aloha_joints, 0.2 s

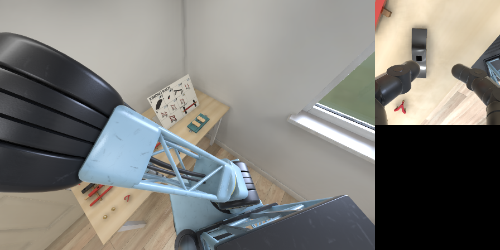R joints -81 34 -30 137 51 21 123, 316 350 100, 0 -1 -100, -45 -89 1, 42, tips 0 -36 176, 30 125 157, 0 30 178, -30 121 160. Torso joints 504. Base. Camera 10 183 905, 56 -16 -81, -27 -96 0
[-1.409, 0.588, -0.526, 2.387, 0.888, 0.366, 2.145, 0.28, 0.000, -0.036, 0.176, 0.030, 0.125, 0.157, 0.000, 0.030, 0.178, -0.030, 0.121, 0.160, 0.504, 0.000, 0.000, 0.000]

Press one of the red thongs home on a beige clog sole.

[-1.517, 0.603, -0.525, 2.344, 0.859, 0.385, 2.393, 0.28, 0.000, -0.034, 0.176, 0.030, 0.124, 0.157, 0.000, 0.032, 0.178, -0.030, 0.126, 0.156, 0.504, 0.000, 0.000, 0.000]
